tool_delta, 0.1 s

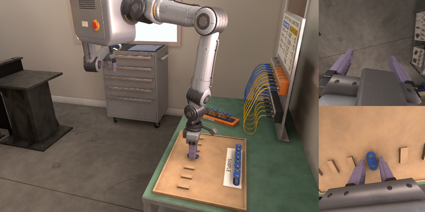R 136 662 952, 0 100 0, -30 0 -95, 36. L -397 531 1916, 0 100 0, 73 0 -68, 94. Base. Camera 1539, -1 41 91, 100 2 0

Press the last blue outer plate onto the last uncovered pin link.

R500500504 L500500500 B500500500
